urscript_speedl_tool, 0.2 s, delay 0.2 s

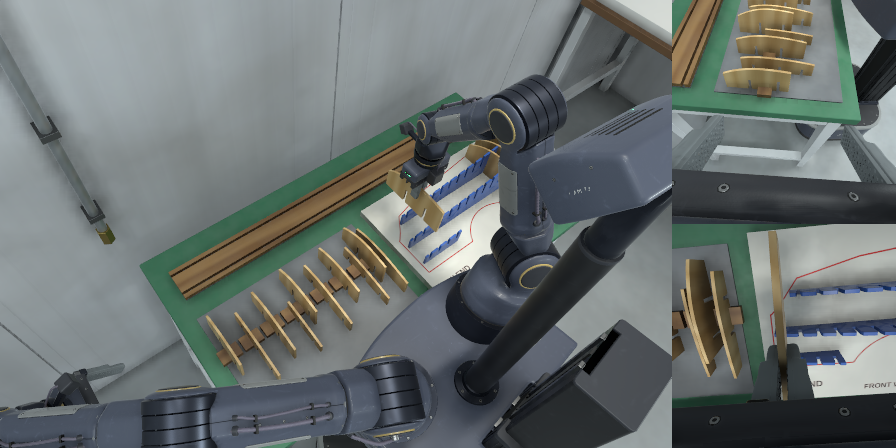R 255 1000 777, 0 100 0, 79 1 61, 5. L -322 980 269, 61 64 46, 61 0 -79, 110. Base. Camera 1191, 5 83 56, 100 -5 0

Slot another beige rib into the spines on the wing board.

speedl(in_tool([0.002, 0.235, 0.001, 0.00, 0.00, 0.00]), a=5) # right
rq_move(254) # right
speedl(in_tool([0.000, 0.000, 0.000, 0.00, 0.00, 0.00]), a=5) # left
rq_move(0) # left
set_base([0.000, 0.000, 0.00])
